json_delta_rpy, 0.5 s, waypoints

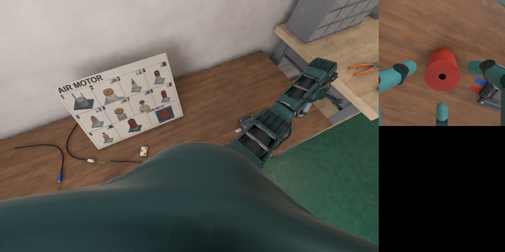R 553 -406 95, 0 0 -100, -44 90 0, 79, tips 0 -48 152, 41 24 153, -41 24 152. Base. Camera 92 8 699, 44 6 -90, 14 -99 0

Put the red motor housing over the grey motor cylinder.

{"arm": {"position": {"x": -0.6, "y": 1.3, "z": -61.9}, "grip": 0.48, "thumb": {"thumb_x": 0.0, "thumb_y": 4.0, "thumb_z": 0.0}, "index": {"index_x": -2.6, "index_y": -1.4, "index_z": -0.6}, "middle": {"middle_x": 2.8, "middle_y": -1.7, "middle_z": 0.4}}}
